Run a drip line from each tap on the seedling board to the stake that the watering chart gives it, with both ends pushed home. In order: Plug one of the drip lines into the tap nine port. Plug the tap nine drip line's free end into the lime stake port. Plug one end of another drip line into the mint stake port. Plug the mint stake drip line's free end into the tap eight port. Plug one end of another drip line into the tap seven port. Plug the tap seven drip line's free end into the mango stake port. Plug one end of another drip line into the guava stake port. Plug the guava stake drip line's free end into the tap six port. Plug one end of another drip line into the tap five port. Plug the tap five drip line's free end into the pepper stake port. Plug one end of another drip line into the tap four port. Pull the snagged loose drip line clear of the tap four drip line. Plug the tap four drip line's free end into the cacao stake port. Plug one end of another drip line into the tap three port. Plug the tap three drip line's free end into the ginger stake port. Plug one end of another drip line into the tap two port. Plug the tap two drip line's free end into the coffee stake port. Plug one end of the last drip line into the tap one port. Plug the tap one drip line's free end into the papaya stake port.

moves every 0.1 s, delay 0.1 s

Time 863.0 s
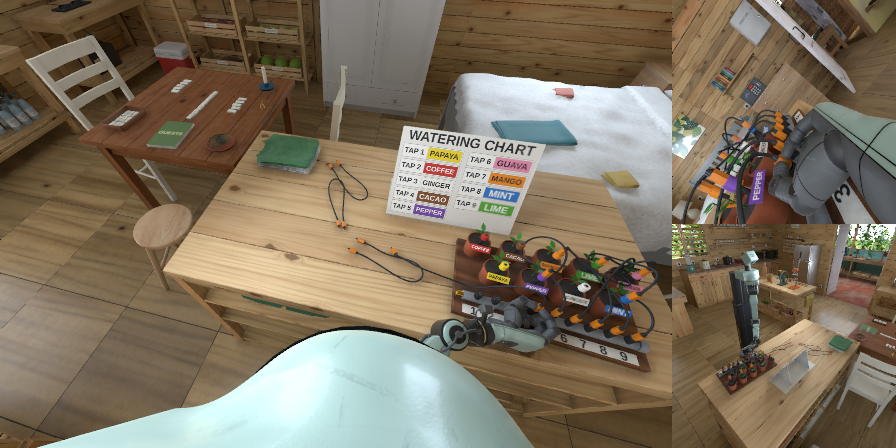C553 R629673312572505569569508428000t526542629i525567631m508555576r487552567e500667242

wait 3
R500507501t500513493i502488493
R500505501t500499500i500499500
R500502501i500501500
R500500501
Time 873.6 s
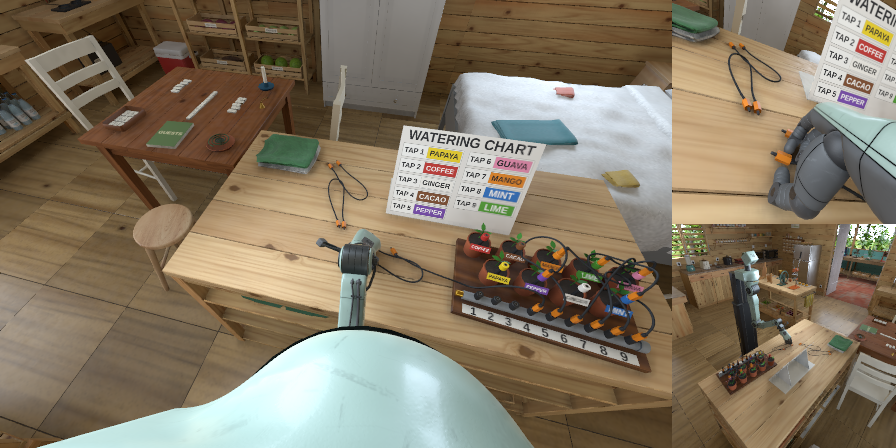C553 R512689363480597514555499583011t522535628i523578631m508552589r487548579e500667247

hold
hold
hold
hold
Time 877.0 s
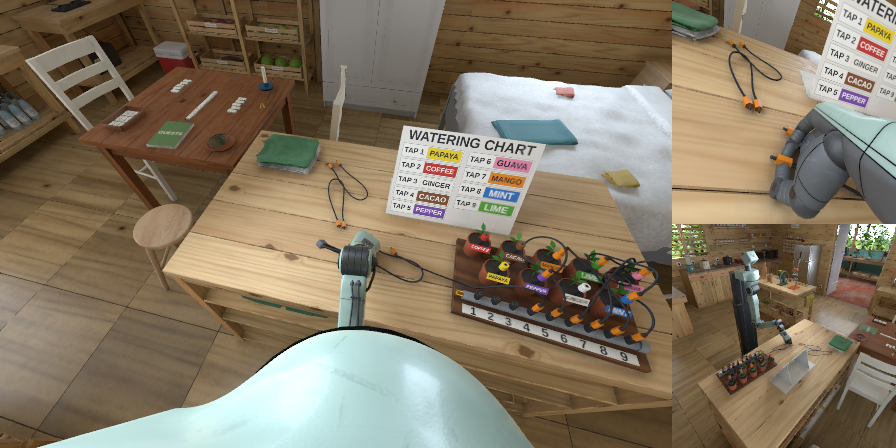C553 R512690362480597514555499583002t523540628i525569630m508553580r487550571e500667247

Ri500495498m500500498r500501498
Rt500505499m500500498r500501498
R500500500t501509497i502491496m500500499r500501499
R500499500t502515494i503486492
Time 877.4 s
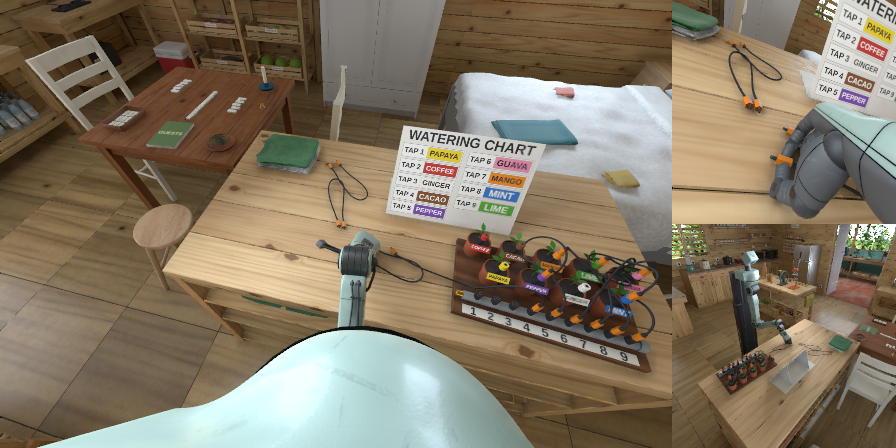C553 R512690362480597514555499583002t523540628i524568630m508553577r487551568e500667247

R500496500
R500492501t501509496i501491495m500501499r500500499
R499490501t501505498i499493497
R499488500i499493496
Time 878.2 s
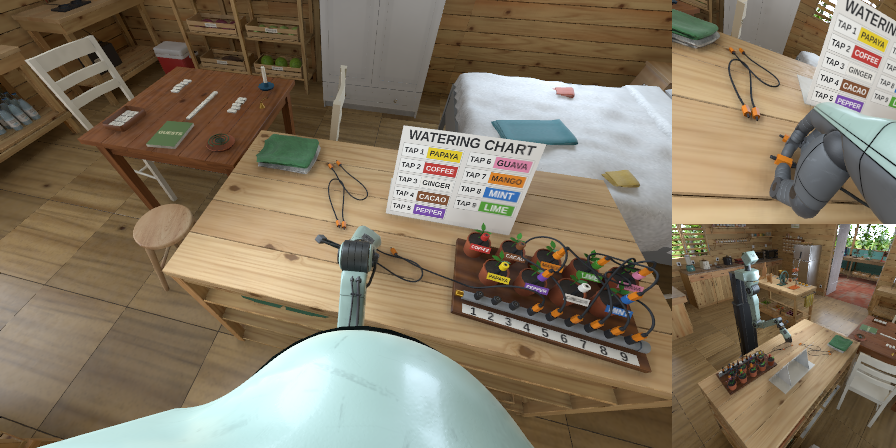C553 R512685362480597514555499583002t523540628i525568630m508554576r487551567e501667249

R498498500
R496496501
R494493502
R492490502
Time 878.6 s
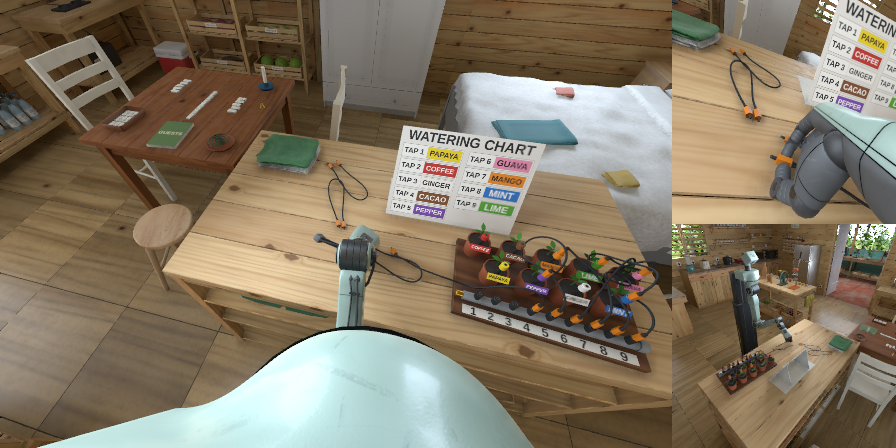C553 R510684363480597514555499583002t523540628i525568630m508554576r487551567e501667249

R490488502
R488487503
R486487504
R485488504
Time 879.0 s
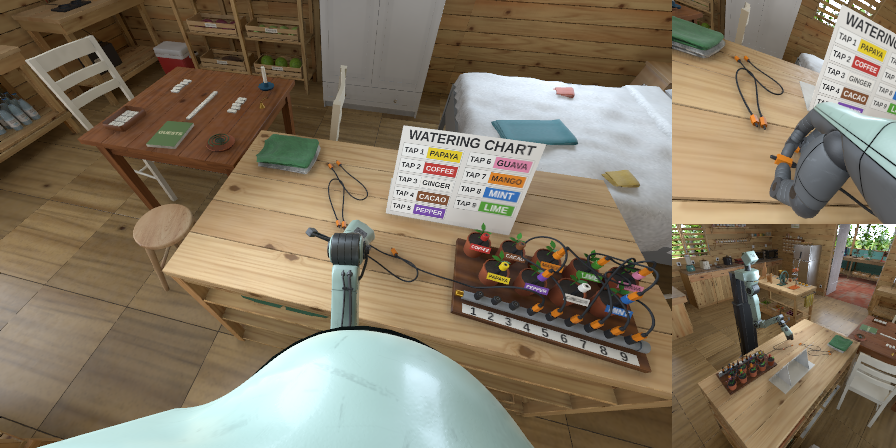C553 R506678364480597514555499583002t523540628i525568630m508554576r487551567e500667252

R485489503t501508497i501493496
R484491503t501507497i501494497
R482493503i501493497
R481494503i501494497
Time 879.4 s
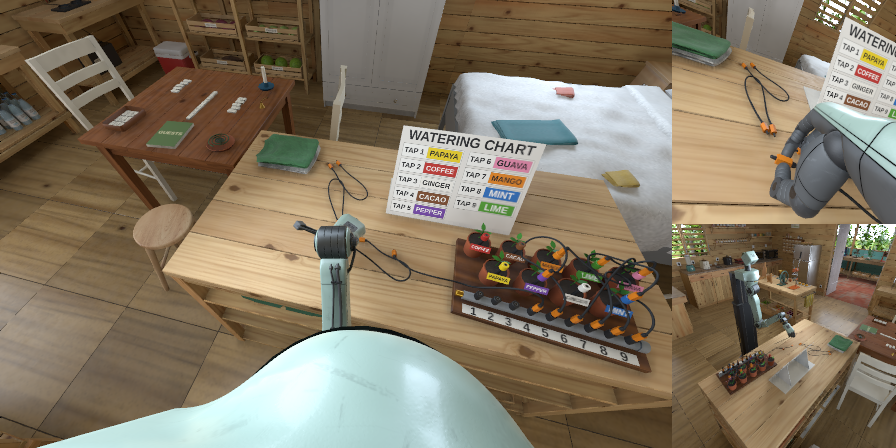C553 R499674365481597514555499583002t523540628i525568630m508554576r487551567e499666256

R481496503i501493496
R482497503t501509496i502491495
R481497503t501508497i501493496
R481497503t501507498i501494497
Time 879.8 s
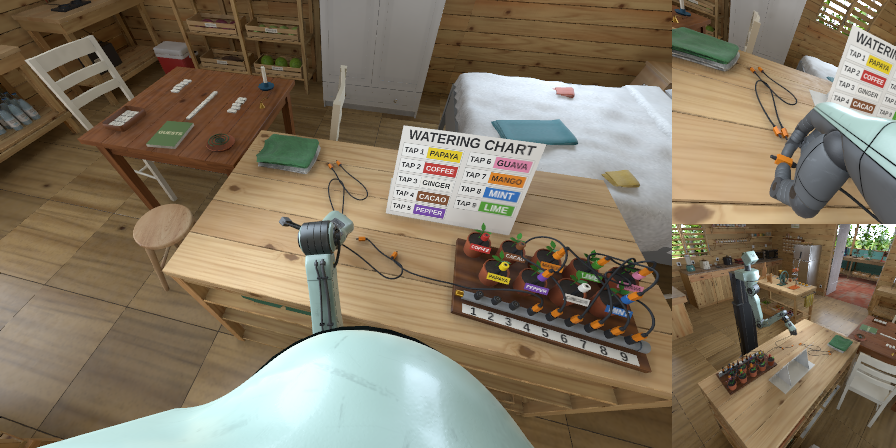C553 R490672367481597514555499583001t523540628i525568630m508554576r487551567e498666259

R480497504
R481498505t501508497i501492496
R481498505
R481497504t501507497i501494497
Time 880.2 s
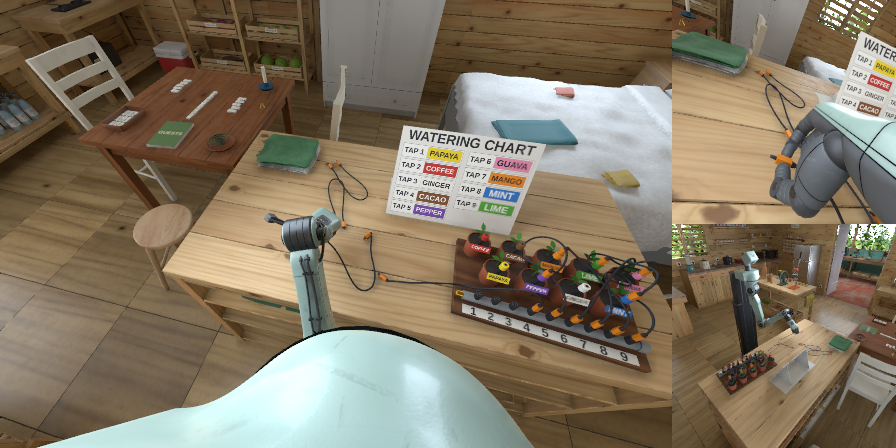C553 R482671369481597514555499583001t523540628i525568630m508554576r487551567e495665263

R483497503
R487498502t501508496i501492496
R491499501t501508497
R493500501t501507497i501494497
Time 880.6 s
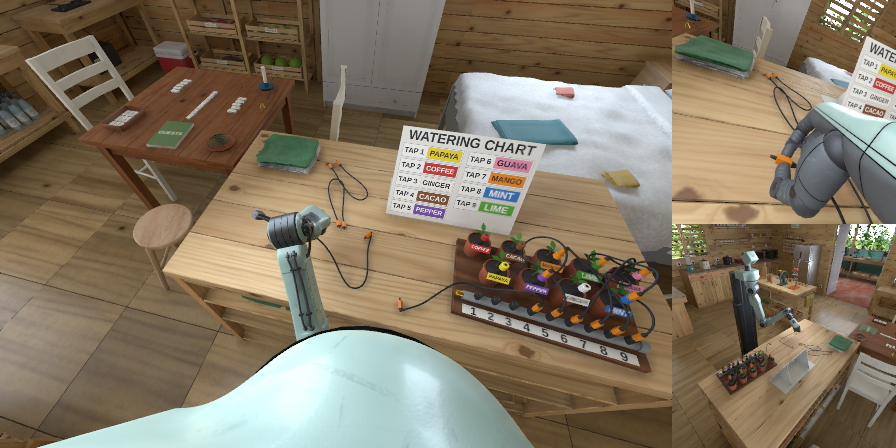C553 R475670370481597514555499583001t523540628i525568630m508554576r487551567e493665266

hold
hold
hold
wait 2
R501501500t501505498
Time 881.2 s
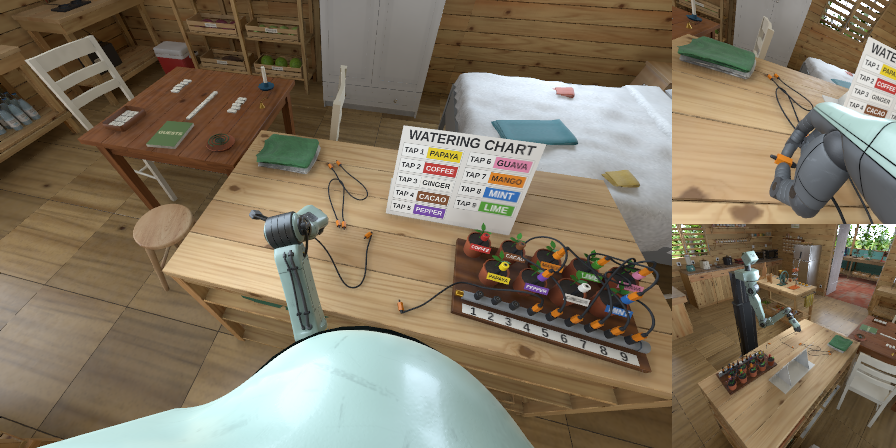C553 R473670370480597514555499583001t523540628i525568630m508554576r487551567e492664266

R502504500i501495498
R503507500t501504498i501496498
R504509500
R505511501t500503499
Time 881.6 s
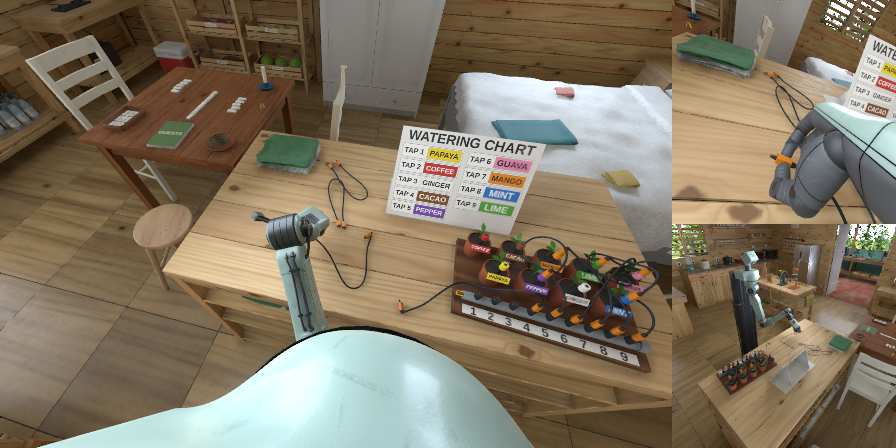C553 R474672370480597514555499583002t523540628i525568630m508554576r487551567e493665265

R506513501i500497498
R506514501
R506514501
R506514500
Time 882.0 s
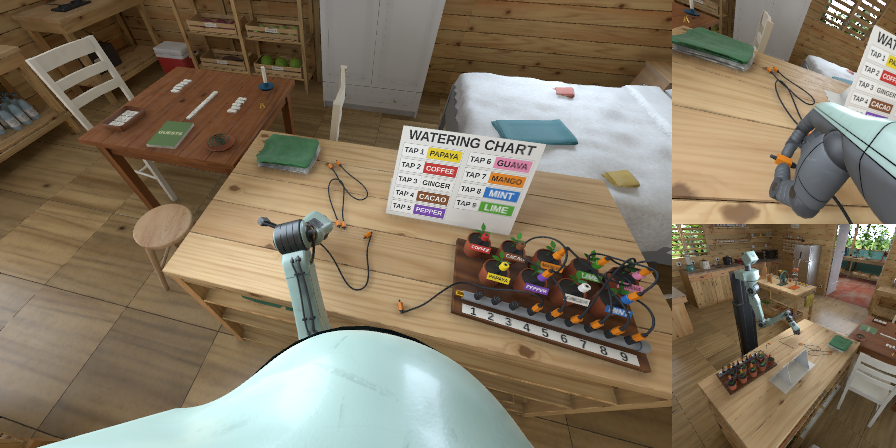C553 R477678371480597514555499583002t523540628i524568630m508554576r487551567e494665262

R506515500
R506515500
R506515500r500500501
R504513499m500499501
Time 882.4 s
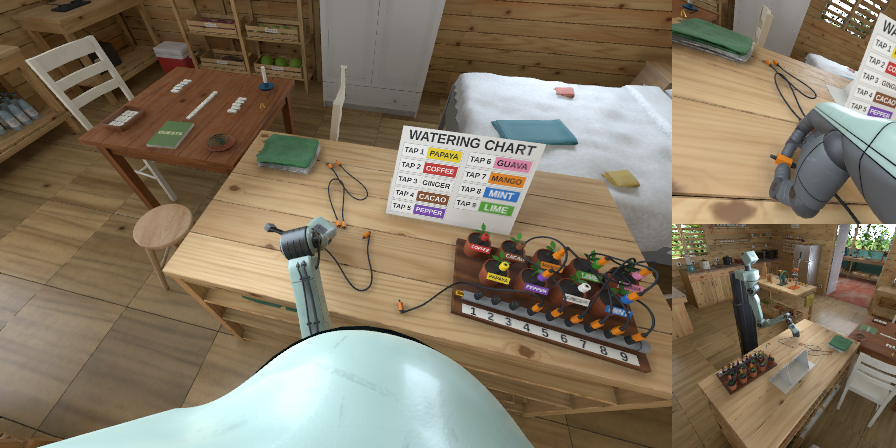C553 R480685371480597514555499583002t523540628i524568630m508554576r487551567e496666259

R503511498
R503508499
R502505499
R501502500
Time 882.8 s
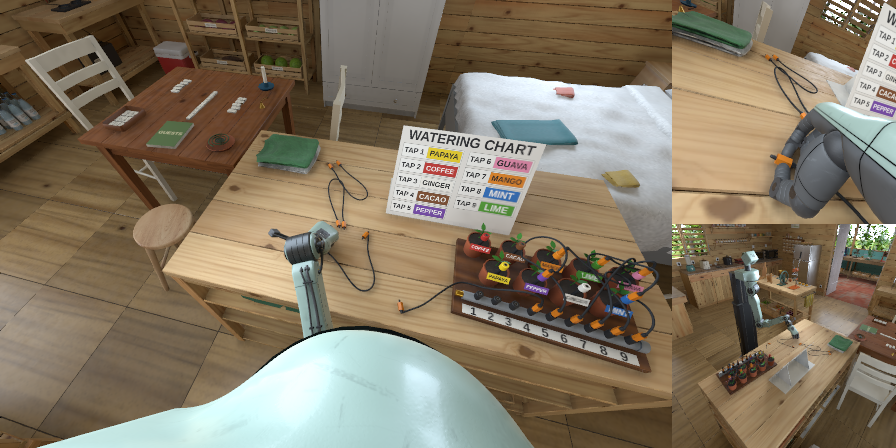C553 R481689370480597514555499583002t523540628i524568630m508553577r487551568e497666256

hold
R500500500
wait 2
Rt500502499i500498499
Rt500501500i500499500
Rt500499500i500501500
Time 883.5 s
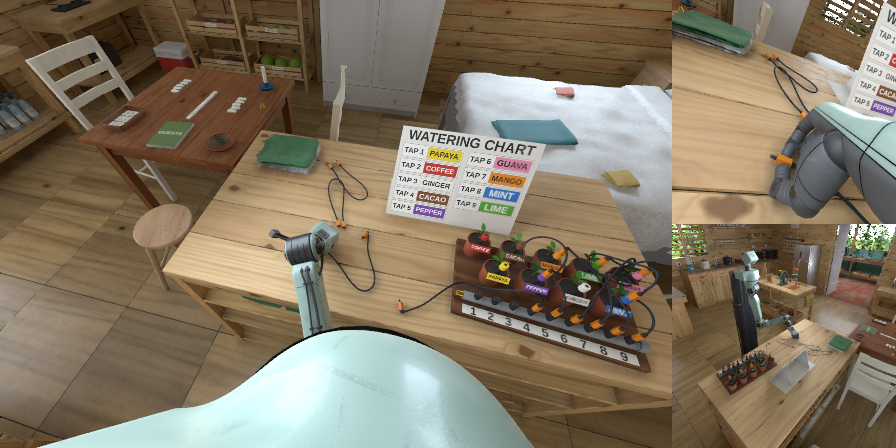C553 R481690370480597514555499583002t523540628i524568630m508553577r487551568e497667256

Rt500499500
Rt500499500i500501500
Rt500498500i500501500
Rt500494501i499506500m500500501
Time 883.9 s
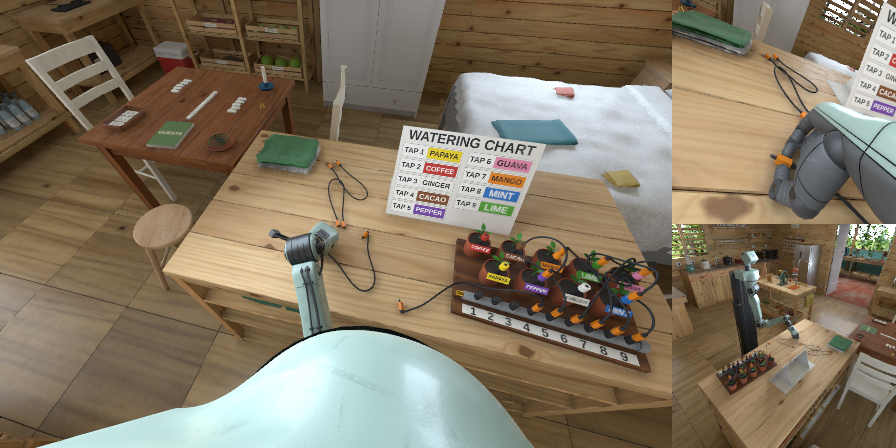C553 R481690370480597514555499583004t523538629i524570631m508553577r487551568e497667256

Rt500494500i499508500m500499506r500498505
Rt499497500m500500507r500497508
Rt499501500m499500507r500497508
Rm499500507r500499506
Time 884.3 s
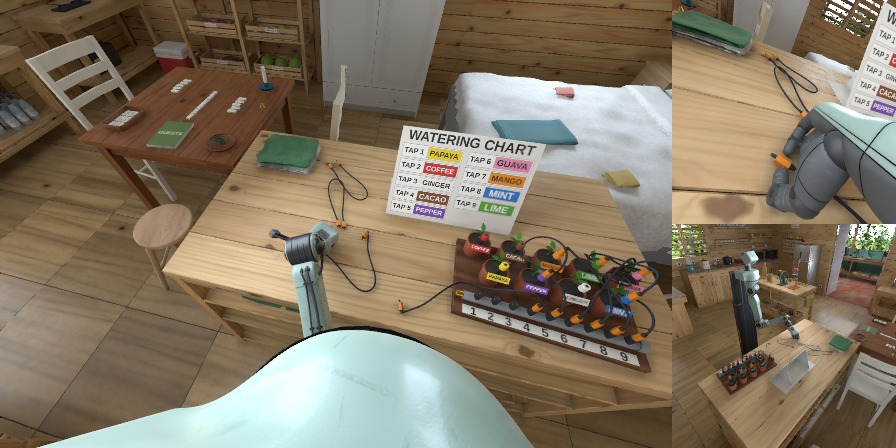C553 R481690370480597514555499583013t523533629i523577631m508553582r487549573e497667256

hold
Rr500501502
Rr500500501
R500499500m500500501r500500501
R500497500
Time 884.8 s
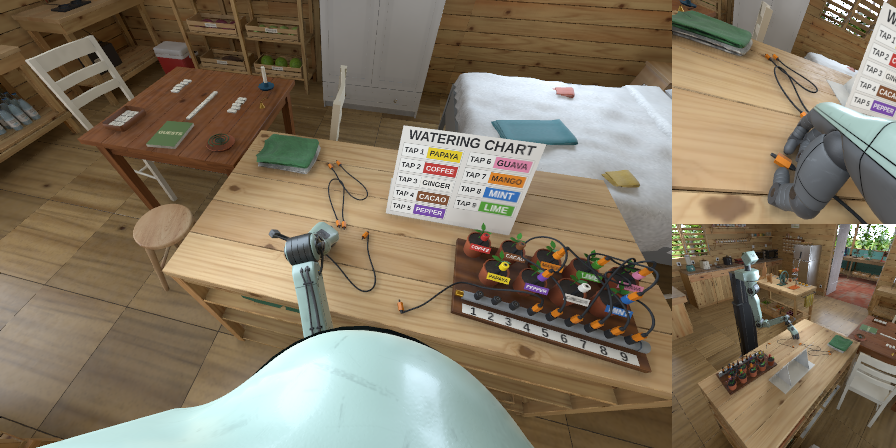C553 R481690370480597514555499583012t522534629i523578631m508552589r487549579e497667256

R501497500
hold
hold
hold
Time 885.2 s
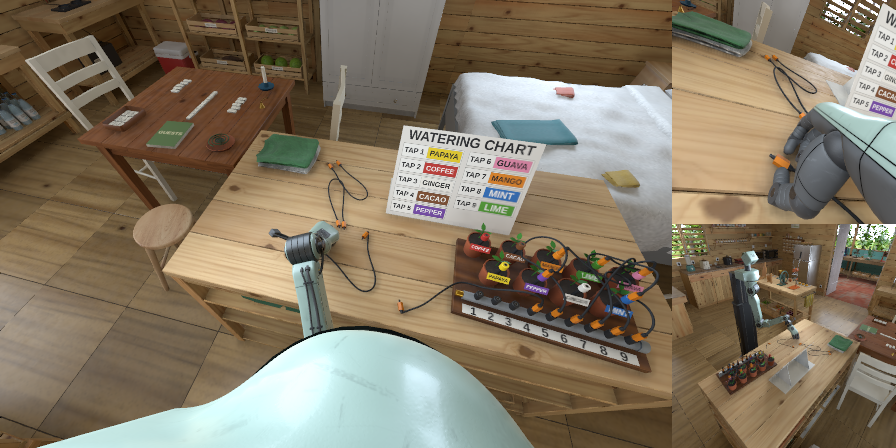C553 R481689370480597514555499583012t522534629i523578631m508552589r487548580e497666256

R502494499501502500500
R506489497502503500500
R510484494503504500500
R515481491503506500500
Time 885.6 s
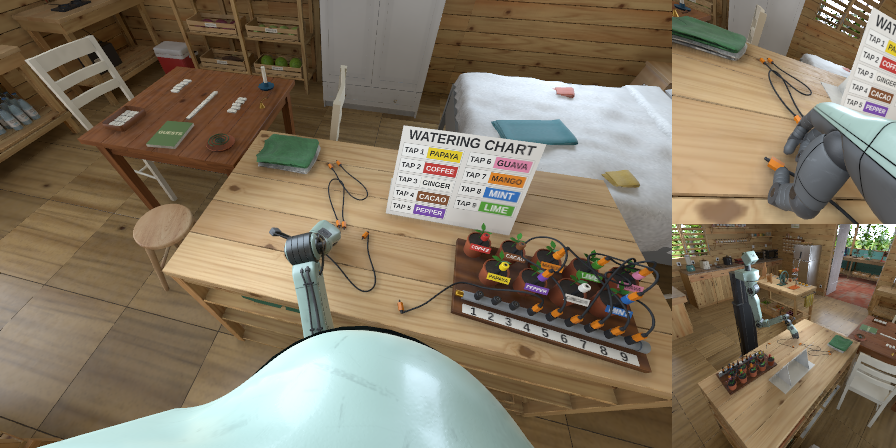C553 R483686369481597517558497581012t522534629i523578631m508552589r487548580e497667256

R523482488503509500500
R529484485502511500500
R533487482501512500500
R535490481501512500500
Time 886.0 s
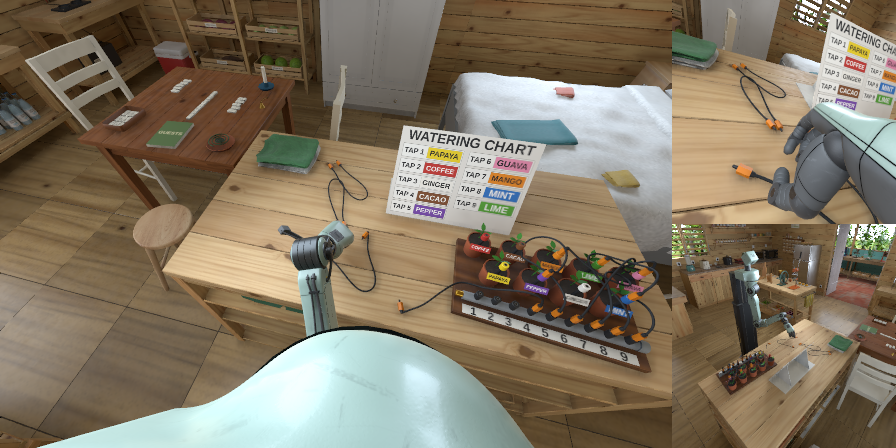C553 R494678364483596524569494572012t522534629i523578631m508552589r487548580e498667252

R535492481500513500500
R535493480500513499500
R533494478499513499500
R532496476498514499500
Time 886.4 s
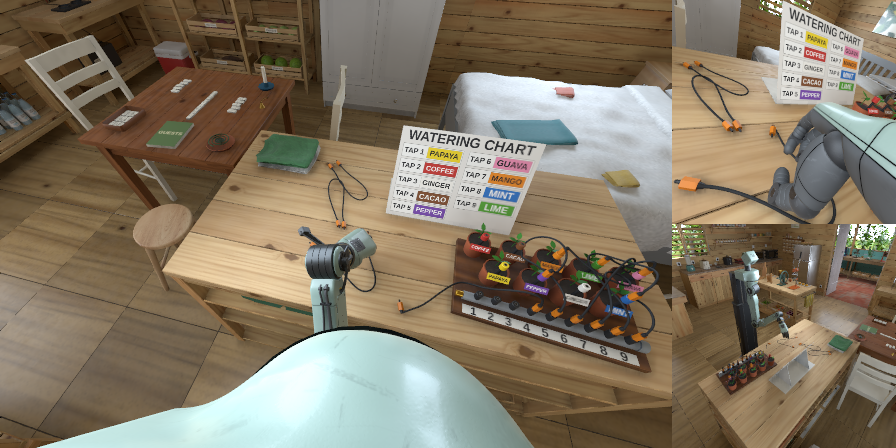C553 R510674354488595527582494558012t522534629i523578631m508552589r487548580e500667246

R532498475498513499500
R532500473498513499500
R530502471497514499500
R529503471497514499500
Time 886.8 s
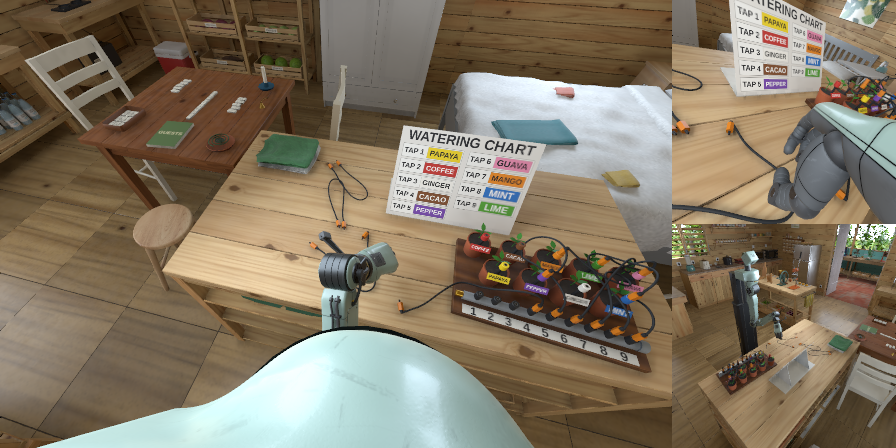C553 R524673342494596527592495540012t522534629i523578631m508552589r487548580e500667240

R528506471496514500500
R527508471495514500500
R524510471495514499500
R522511472494514499500
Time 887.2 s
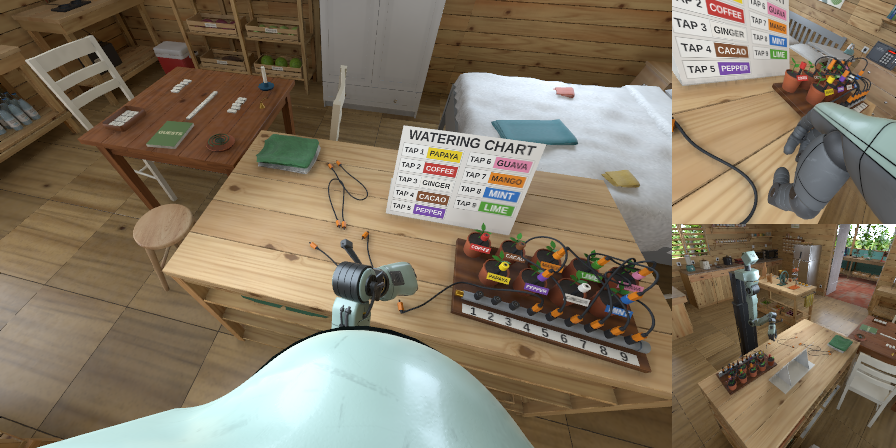C553 R536676329499597522598497520012t522534629i523578631m508552589r487548580e499667234

R517512476494511499500
R512512481494509500500
R508510486495507500500
R506508491496505500500
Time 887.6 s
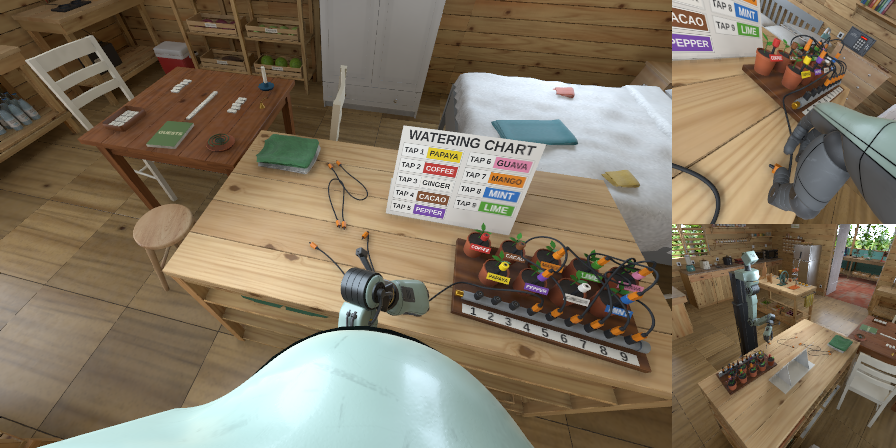C553 R543681319501599515600498504012t522534629i523578631m508552589r487548580e498667231

hold
R501501499
hold
hold
R500502500
